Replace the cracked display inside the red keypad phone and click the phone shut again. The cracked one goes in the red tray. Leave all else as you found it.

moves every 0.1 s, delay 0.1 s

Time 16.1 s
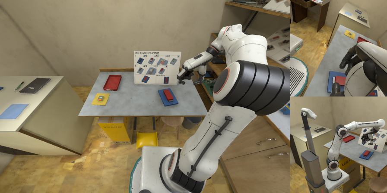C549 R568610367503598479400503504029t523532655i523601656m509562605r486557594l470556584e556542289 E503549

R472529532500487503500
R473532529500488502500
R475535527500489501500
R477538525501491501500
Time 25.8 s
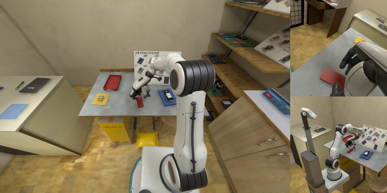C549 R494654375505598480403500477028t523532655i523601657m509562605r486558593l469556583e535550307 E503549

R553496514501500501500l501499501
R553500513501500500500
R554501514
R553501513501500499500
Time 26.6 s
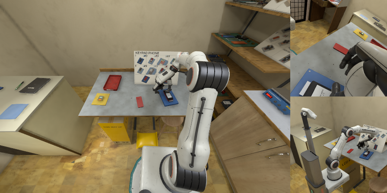C549 R538651388502599484402499478028t523532655i523601657m509562605r486557594l470555585e551556314 E503549

R523509506501499499500
R513510504
R504506501
R500503499500500499500
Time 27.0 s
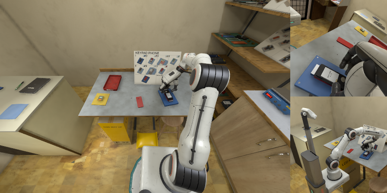C549 R549655391502599485403499477028t523532655i523601657m509562605r486557594l470555585e555560318 E503549

R499502498
hold
hold
hold
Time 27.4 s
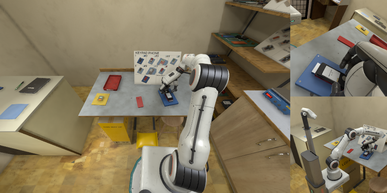C549 R549656391503599485403499477028t523532655i523601657m509562605r486557594l470555585e555560318 E503549

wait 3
R500504499
R500509499
R500510499
R500507499
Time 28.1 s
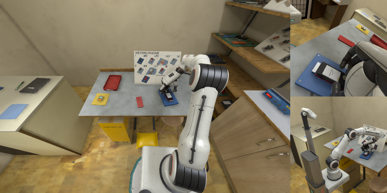C549 R549658391503599485403499477028t523532655i523601657m509562605r486557594l470555585e555561319 E503549

hold
hold
Rt501505500i500497500
Rt501507500i501492500
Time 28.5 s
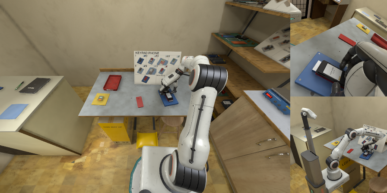C549 R549660391503599485403499477028t523532655i523601657m509562605r486557594l470555585e555561319 E503549

Ri501490500
Rt500500499i500499499
Rt500504498i500497498m500500499r500500499l500500499
Rm500500496r500501497l500501497
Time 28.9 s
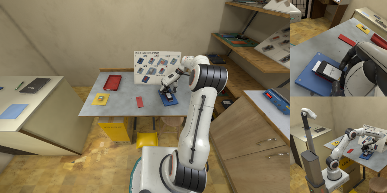C549 R549660391503599485403499477023t524535655i524597657m509562605r486557594l470555585e555561319 E503549

Rt500505499m500500495r500500496l500500496
Rm500500495r500500496l500500496
Rr500501497l500501497
Rm500500498r500501497
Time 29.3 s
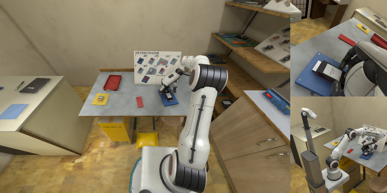C549 R549660391503599485403499477022t524536655i524597656m509562599r486557589l470556580e555561319 E503549

Rr500501498
hold
R500499499
R500498499
R500496499
R500494499
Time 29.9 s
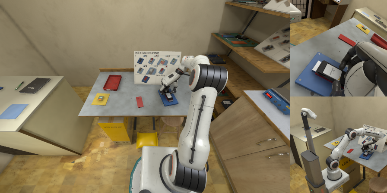C549 R549659391503599485403499477022t524536655i524597656m509562598r486558587l469557579e555561319 E503549

R500493499t501505498i501496499m500500499r500501499l501500499
R500493499i501495498m500500498r500501498l501500498
R500494499t501505498m500500497r500501497l500501497
R499492499t500506498i501494498m500501496r500501497
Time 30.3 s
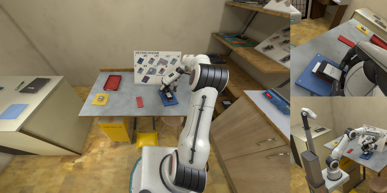C549 R549657391503599485403499477020t524538655i524596656m509562597r486559586l470557578e555560318 E503549

R496490500t500506498m500501496r500501497l500501497
R490488502t500507498i501494499m500501496r500501497
R480489504r499501497l500501498
R471491507t501507498i501493498m500500497r499501497l500501498
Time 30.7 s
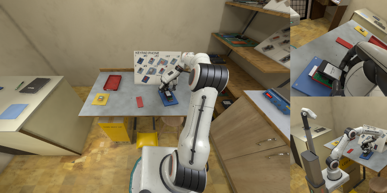C549 R546653392503599485403499477020t524538655i524595656m509563592r486560582l469558574e554559318 E503549

R462495509
R458497510500499500500
R456499509t500509497i501493498m500501499r500501499
R455501509i501492497
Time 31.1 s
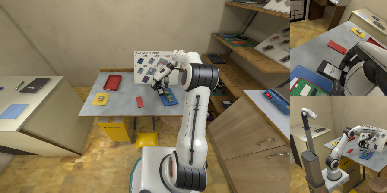C549 R530651396504599484403500476019t524538655i524595656m509563589r485560580l469559573e548560320 E503549

R457507509501499500500
R462515508t501509496
R477524505
R492529501
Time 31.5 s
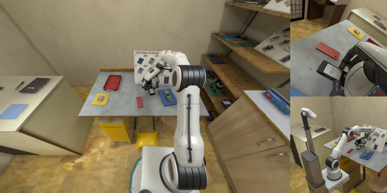C549 R512656400505599484403501475020t524539655i524595656m509564589r486561580l469559573e541564324 E503549

R500526499
R502518498
R502510499
R502505499501500501500
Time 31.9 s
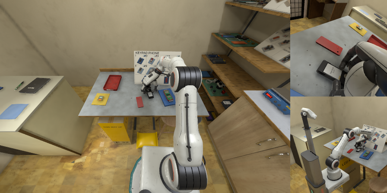C549 R511666400504599484403500476020t524539655i524595656m509564589r486561580l469559573e540567326 E503549

R501503499
hold
hold
Rt500507497i501494498
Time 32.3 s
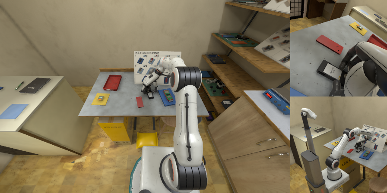C549 R511667400503599485403500475020t524538655i524595656m509564589r486561580l469559573e540567327 E503549

R500500499t500502499i500498499
R499500499t500499500i500501500
Rt500499500i500502500
R500499499i500501501
R500498499t500499500i500501501
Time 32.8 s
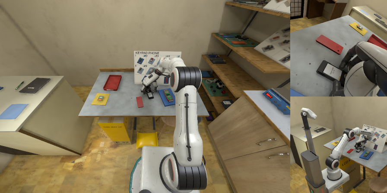C549 R511668400503599485403500475021t524537655i524595655m509564589r486561580l469559573e540567327 E503549

R501497499t499496500i499505500
R501496499t496491507i497512509m500498507r500498506l500500503
R501494499t496493506i497513510m500499508r500498505l501497507
R501493499i497510510m500499508r500496506l501498505
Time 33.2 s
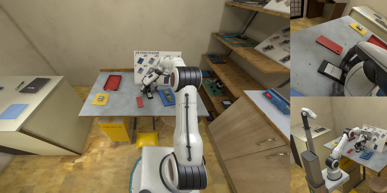C549 R511666400503599485403500476030t522531659i523601660m509563592r486559582l469559574e540567326 E503549

R500497499t499499502i498509506m500500508r500498507l501498507
R500499499m500499508r500499507l501499506
Ri500500499r500500506l501498504
Rt501499501i500499499m500500503l500500502
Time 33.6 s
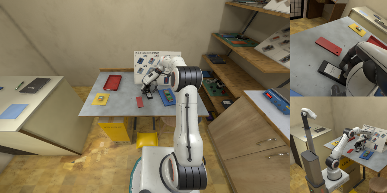C549 R511665400503599485403499475036t520529662i520610668m509562603r486557591l470556583e540567326 E503549

Rt502499501i501497498r500500502l500500501
R501498499t502501496i501495496m500500501
R501492499t502504492i502490490
R502484499i502494491
R505475498t501504496i501496495
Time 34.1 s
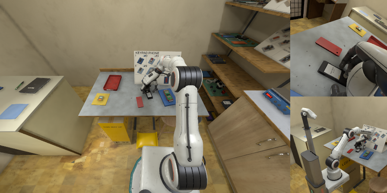C549 R511664400504599485403500475031t522530659i522603662m509562605r486557594l470556584e540566326 E503549

R510470496499500500500i501497499
R523475492
R536484488498501500500t500502500
R544492485497501499500t501502500i500499500
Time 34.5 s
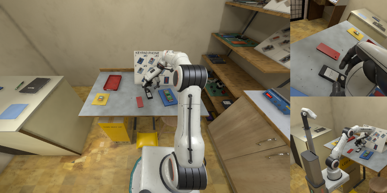C549 R516653399504599485403500475025t523534655i524598657m509562605r486557594l470556584e542562322 E503549

R545497485496501499500
R545499485496501499500
R546502485496501499500t500501500
R540505487
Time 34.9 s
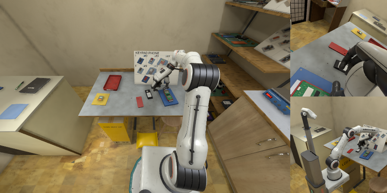C549 R534651393504598482403499477023t524536655i524597657m509562605r486557594l470556584e549560319 E503549

R534509489498500499500
R521511492498500499500
R511512495
R504509497
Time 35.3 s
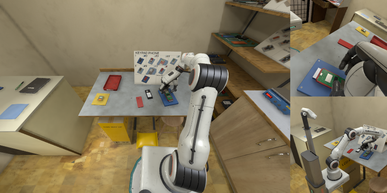C549 R548654388503598479403499478022t524536655i524597657m509562605r486557594l470556584e555560318 E503549

R502505498
R501502499
R501501499
hold
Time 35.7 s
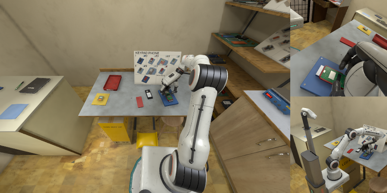C549 R550657388504598478403499478022t524536655i524597657m509562605r486557594l470556584e555561319 E503549

R500500499
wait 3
R500503499
R500506499
R500506499
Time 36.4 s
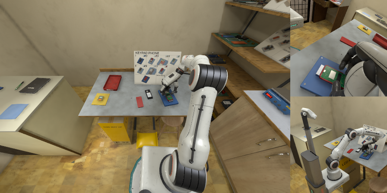C549 R550658388504598478403499478022t524536655i524597657m509562605r486557594l470556584e555561319 E503549

R500504499
R501502499
hold
Rt500505500i500495500
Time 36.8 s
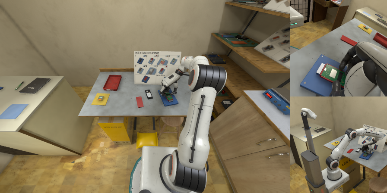C549 R550660388504598478403499478022t524537655i524597656m509562605r486557594l470556584e555562320 E503549

hold
Ri500495500
R500501499t500500499i500499499
Rt500502498i501496498m500500497r500501497l501500498
Rm500499495r500500496l501501496
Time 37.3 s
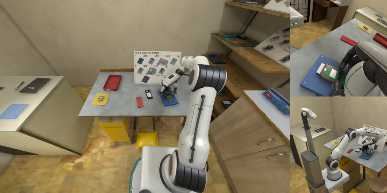C549 R550660388504598478403499478019t524538655i524595657m509562605r486557594l470556584e556562320 E503549

Rt500503499r500500496
Rm500500495r500500496l501501496
Rm500500495r500500496l500501497
hold
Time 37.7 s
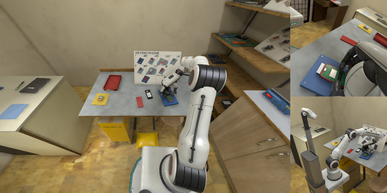C549 R550660388504598478403499478019t524538654i524595656m509561600r486557589l470557580e556562320 E503549

R500499499m500500496r500501496l500501497
R500498499
R500497499m500501497r500501497l500501497
R500495499m500501497r500501497l500501498
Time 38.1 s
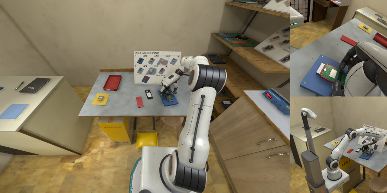C549 R550660388504598478403499478019t524538654i524595656m509562594r486558584l470558576e555562320 E503549

R500493499t500502500i500497500m500501499r499502498l500500499
R499490498i500498500m500500501r500501501l500499501
R497487497m500500503l501499502
R490485492m500500503r500500503l501499502
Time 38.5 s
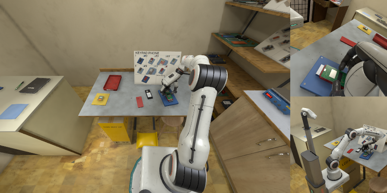C549 R550657388504598479403499478020t524537655i524594657m509563593r486559582l469558575e555561319 E503549

R482486486t500503499i500497499
R473489480
R467493476
R465496474
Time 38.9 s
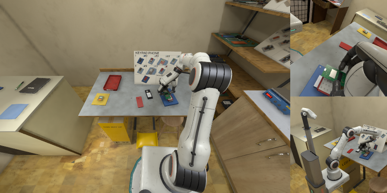C549 R542652382505598479403500478020t524537655i524594657m509563595r486559585l470557577e551555313 E503549

R464499474
R464504474m500500501
R465511474t500504499m500499500
R474518480i500496499m500500499r500500499l500500499
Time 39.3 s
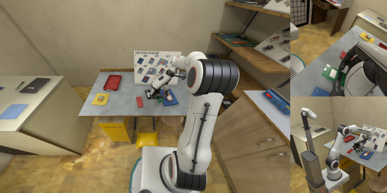C549 R526652371505598479403500477020t524537655i524594657m509563596r486559585l470557577e545548304 E503549

R486526488m500500497r500500498l500501498
R496527495t500504499i501495498m500501497r500501497
R500522498l500501498
R501514499m500501498
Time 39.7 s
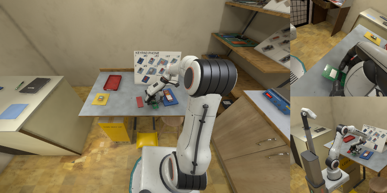C549 R519663366505597478403500477019t524538655i524594657m509563593r486559583l469558575e543548304 E503549

R500508499
R500504499i500496499
R500502498500500500500t500503499i500497499m500499502r500500501l501499501
Rm500499503r500499502l501499502
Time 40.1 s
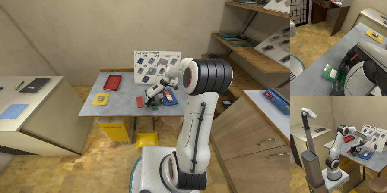C549 R519667366505597478403499478020t524537655i524594657m509564592r486560582l469559574e543549306 E503549

R500500499m500499504
Rt500502499i500499499m500500501
Rt500501500i500499500m500501498r500501498l500501499
R501498499t500499500i500501500m500501497r500501498
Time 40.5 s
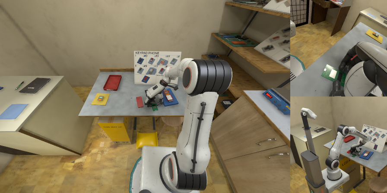C549 R519668366505597478403500478020t524537655i524594657m509562595r486559584l470558576e543549306 E503549

Rt500498500i500502500
Rt500497500i500503500
Ri500504500m500499505r500499503l500498503
Rt500499500i500502500m500499508l500498505
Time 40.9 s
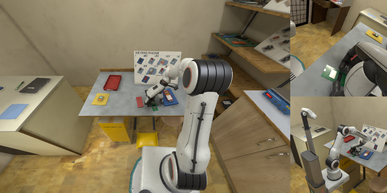C549 R519667366505597478403500478023t524536655i524596657m509563592r486560583l469559575e543549306 E503549

Rm500500508r500496505l500500505
Rm500499507r500497505l500500504
R500495499m500499505r500498505
R501488499l500500502
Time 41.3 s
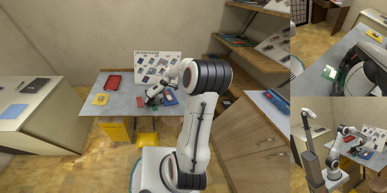C549 R519667366505597478403500478024t524535655i524598657m509562601r486556588l469557580e543549306 E503549

R502478499t500503499i500498499m500500502r500501504l501499503
R503469501t500505498i500495498m500500498r500501501l501499501
R509468508t500502499i500498499m500500501r500501502l501499502
R520474519t500504499i500496499m500500498r500501499l501500499
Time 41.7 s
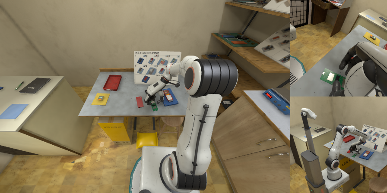C549 R519659366505598478403500478020t524537654i524596656m509561605r486557593l469556584e543547302 E503549

R531483528t500499501i500501501m500500502r500500501l500499501
R535492533
R536499533
R537502533
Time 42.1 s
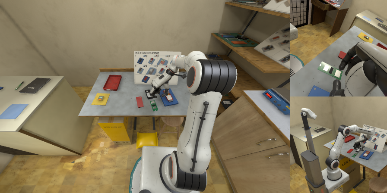C549 R530651377504598478403499478019t524538654i524595656m509561605r486557593l470555584e547551308 E503549

R534504530t500499500
R528507525
R521510519
R514513512
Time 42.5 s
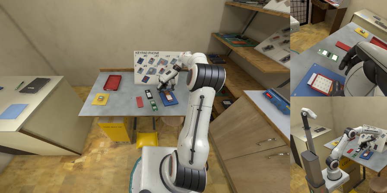C549 R544652390504597478403498478020t524537654i524596656m509561605r486557593l469555584e553561320 E503549

R507512506
R503508502
R501504501
R500502500
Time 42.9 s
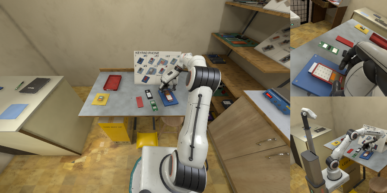C549 R548657394504597477403499478020t524537654i524596656m509561605r486557593l469555584e555566324 E503549

R500501500
R500500499
hold
hold
hold
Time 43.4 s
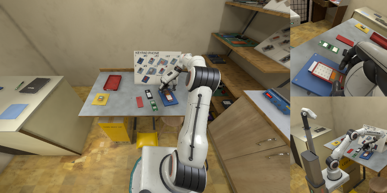C549 R548658394505597478403500478020t524537654i524596656m509561605r486557593l469555584e555566324 E503549

hold
R500504500
R500507500
R500507499
R500503499
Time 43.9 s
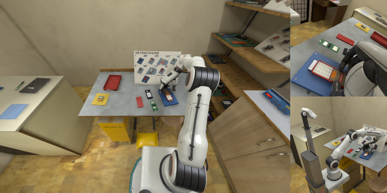C549 R548660394505597478403499478020t524537654i524596656m509561605r486557593l469555584e555567325 E503549

R500501499
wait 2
Rt500503500i500497500
Rt500506500i500495500
hold
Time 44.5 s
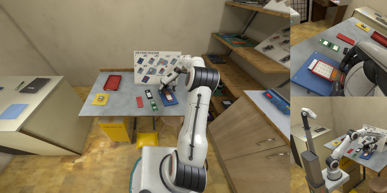C549 R548661394505597478403500478020t524537654i524595657m509561605r486557593l469555584e555567325 E503549

Ri501495500
Rt500501499i500497498m500500499
Rt500504498i501493497m500500496r499501496l501501497
R500500499t501507496i502491495m500499495r500500496l501501496
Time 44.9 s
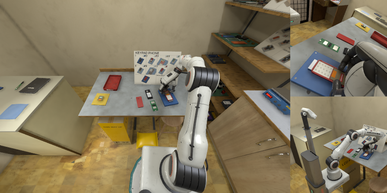C549 R548661394505597478403499478016t524540655i524593657m509561605r486557593l469555584e555567325 E503549

Rt501508497m500500495r500500496
Rt501509497i501490497m500500495r500500496l501501496
Rm500500495r500500496
Rm500500496r500501496l501501497
